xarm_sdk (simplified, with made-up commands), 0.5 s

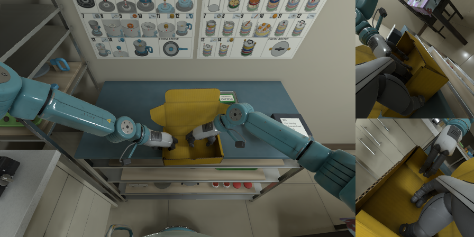R 457 -92 18, 7 0 -100, 3 100 0, 47, tips 15 16 124, 21 78 125, 4 78 125. L 431 51 31, 22 -5 -97, -11 99 -8, 14, tips 15 -36 122, 21 -64 124, 4 -66 124. Base. Head 0 52. Camera 115 0 621, 62 0 -79, 0 -100 0
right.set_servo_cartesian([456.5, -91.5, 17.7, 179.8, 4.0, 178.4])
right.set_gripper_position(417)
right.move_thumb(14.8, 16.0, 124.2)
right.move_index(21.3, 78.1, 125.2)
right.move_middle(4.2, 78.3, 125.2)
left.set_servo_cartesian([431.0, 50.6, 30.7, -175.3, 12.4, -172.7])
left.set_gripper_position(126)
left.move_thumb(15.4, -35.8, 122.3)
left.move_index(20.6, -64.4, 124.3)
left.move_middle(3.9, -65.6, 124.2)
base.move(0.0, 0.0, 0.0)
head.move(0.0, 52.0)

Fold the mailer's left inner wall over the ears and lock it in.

right.set_servo_cartesian([455.2, -92.7, 7.7, 180.9, 3.9, 178.4])
right.set_gripper_position(462)
right.move_thumb(15.8, 14.1, 124.2)
right.move_index(21.1, 85.1, 125.9)
right.move_middle(4.3, 78.9, 125.2)
left.set_servo_cartesian([431.3, 51.3, 28.3, -175.4, 12.2, -172.7])
left.set_gripper_position(5)
left.move_thumb(18.9, -63.5, 109.9)
left.move_index(20.5, -43.9, 117.6)
left.move_middle(4.5, -53.6, 120.6)
head.move(0.1, 52.0)
